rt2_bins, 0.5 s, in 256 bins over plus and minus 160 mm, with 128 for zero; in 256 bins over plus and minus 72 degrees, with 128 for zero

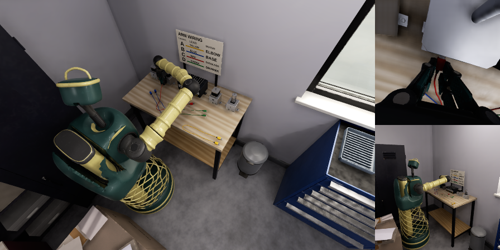R 752 175 62, 0 0 -100, 2 -100 0, 17. Base. Camera -109 -789 1201, 42 37 -83, 56 -82 -8

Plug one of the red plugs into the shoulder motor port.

0 140 128 129 128 128 128 255 128 128 128
